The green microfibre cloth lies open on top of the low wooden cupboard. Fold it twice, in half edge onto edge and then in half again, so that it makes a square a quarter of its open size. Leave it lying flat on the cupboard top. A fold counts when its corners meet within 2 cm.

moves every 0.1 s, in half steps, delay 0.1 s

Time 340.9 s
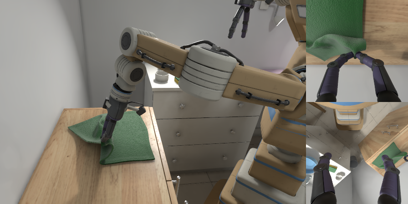C529 R582531451494599492435490425126t500426646i500574647e638492478 L469602375468594494519501402001t500504646i500486647e528532344

L561532510e504498488
L547524508501500496500e504498490
L528514502
L510502502
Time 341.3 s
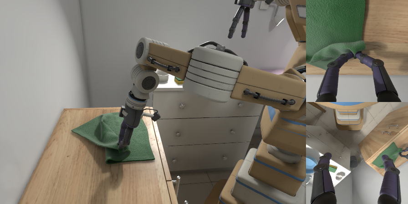C529 R582531451494599492435490425126t500426646i500574647e638492479 L480608377472596494521500402001t500504646i500486647e529531340

hold
hold
L514506502
L526514504
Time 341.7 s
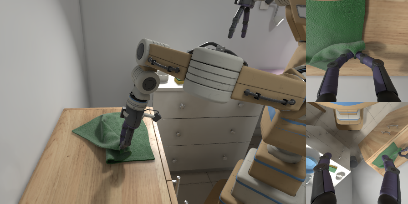C529 R582531451494599492435490425126t500426646i500574647e638492478 L480609377473596494521500402001t500504646i500486647e529531339

L532518505
L532518505
L530518505
L524514504i500539477
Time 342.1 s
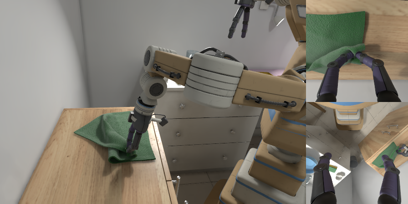C529 R582531451494599492435490425126t500426646i500574647e638492478 L487614378472596494521500402001t500504646i500486647e529533338

L516506503t500485490i500528485
Lt500506498i500506496
Lt500521500i500490499
Lt500522500i500486500
